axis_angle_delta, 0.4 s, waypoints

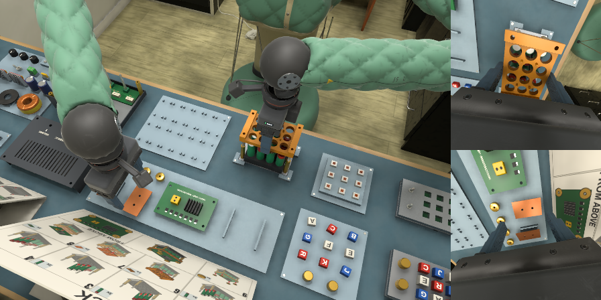R 949 -86 71, 0 0 -100, 100 1 0, 78. L 722 158 96, 1 0 -100, -100 0 -1, 79. Base. Camera 1134 222 698, -47 -21 -86, -38 93 -1

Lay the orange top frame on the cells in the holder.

right position: 0.0 0.0 0.0
left position: 0.0 0.0 -0.2; rotation: 0.72 -0.22 -0.65 0.1; gripper: 7.0
base: 0.0 0.0 0.0
